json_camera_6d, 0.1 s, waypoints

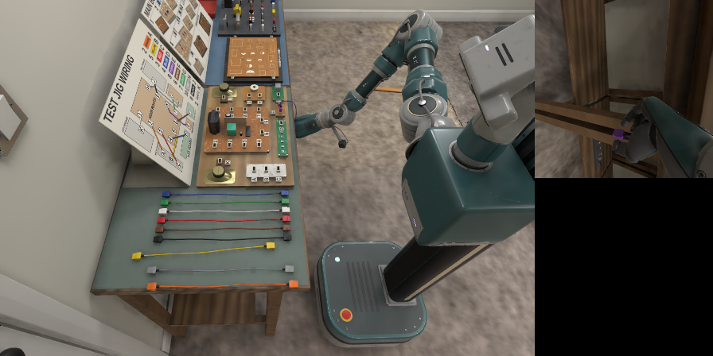R 112 -183 1258, -30 -10 95, -89 39 -24, 15, tips 15 26 125, 15 68 125, 6 43 75, -10 40 66, -21 39 59. Base. Camera 1550, 1 -57 -82
{"arm": {"position": [0.112, -0.183, 1.258], "rotation": [0.344, 0.916, 0.207, -0.890, 0.388, -0.237], "gripper": 0.015, "thumb": [0.015, 0.026, 0.125], "index": [0.015, 0.068, 0.125], "middle": [0.006, 0.043, 0.075], "ring": [-0.010, 0.040, 0.066], "little": [-0.021, 0.039, 0.059]}, "base": [0.000, 0.000, 0.000]}

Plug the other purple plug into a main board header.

{"arm": {"position": [0.112, -0.184, 1.259], "rotation": [0.344, 0.916, 0.206, -0.890, 0.388, -0.237], "gripper": 0.015, "thumb": [0.015, 0.026, 0.125], "index": [0.015, 0.068, 0.125], "middle": [0.006, 0.043, 0.074], "ring": [-0.010, 0.040, 0.066], "little": [-0.022, 0.039, 0.059]}, "base": [0.000, 0.000, 0.000]}
